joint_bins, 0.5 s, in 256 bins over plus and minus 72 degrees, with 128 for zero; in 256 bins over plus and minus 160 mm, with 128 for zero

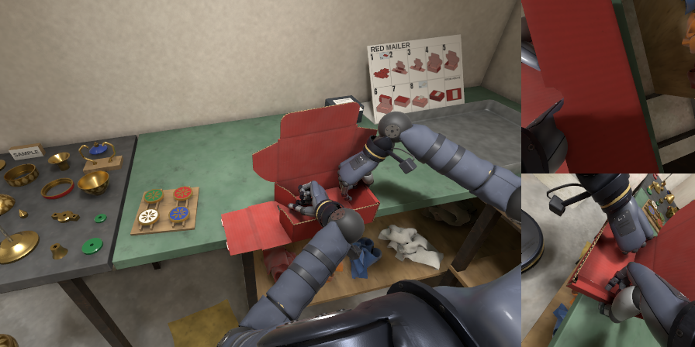R joints 50 22 -46 87 61 -88 -44, 554 -84 873, 10 -23 -97, 7 97 -23, 12, tips 15 27 124, 15 65 125, 6 44 68, -10 42 60, -22 40 55. L joints 25 14 -53 105 -31 -75 -6, 568 91 869, 59 64 -49, -74 67 -3, 0, tips 13 -40 124, 17 -51 125, 6 -45 62, -10 -43 56, -22 -42 51. Torso joints 685. Base. Camera 11 282 1444, 77 -14 -62, -22 -98 -4

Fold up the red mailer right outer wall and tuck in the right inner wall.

129 129 129 129 129 126 129 1 129 132 126 129 123 126 128 128 128 128 128 128 128 128 128 128 128 128 128 128 128 128 0 128 128 128 128 128 128 128 128 128 128 128 128 128 128 128 128 128 128 128
